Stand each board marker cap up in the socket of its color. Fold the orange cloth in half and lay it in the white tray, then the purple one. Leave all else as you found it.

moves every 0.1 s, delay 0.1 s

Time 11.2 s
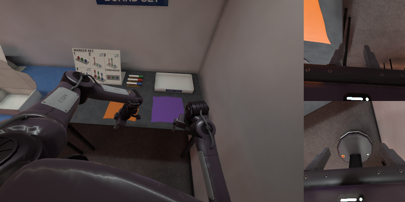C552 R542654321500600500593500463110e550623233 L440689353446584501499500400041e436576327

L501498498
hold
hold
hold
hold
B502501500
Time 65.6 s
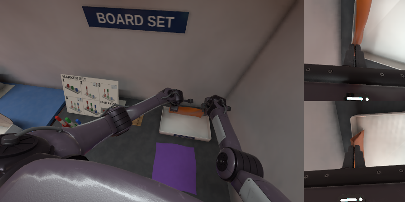C552 R587683374507592539484540410002e560600269 L537683383507592540484540410002e466601308

R496522473 L495522474
R496521473 L494520474
R495520474 L495520475
R495519475 L495520474
R496518475 L495519474
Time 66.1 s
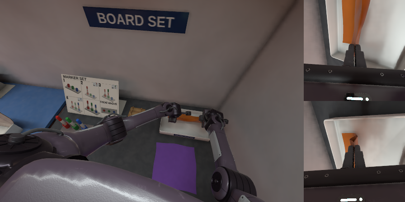C552 R585696360507591540483540410002e556612257 L534697369507591540483541410002e461609302

R496518475499500500500 L495518476499500500500
R496518477 L495517478498500500500
R496517480498500500500 L495517480498500500500
R496516482 L496516482498500500500
R497510488499500500500 L498511488
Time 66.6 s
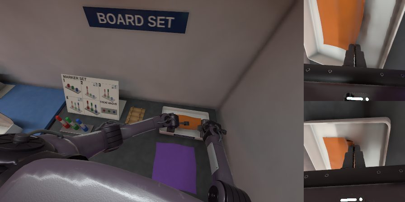C552 R583706349507592538483538409002e553617250 L532707358507592537483538409002e459612298

hold
hold
L499499499
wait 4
R500499499500500500520 L499498499500500500520
hold
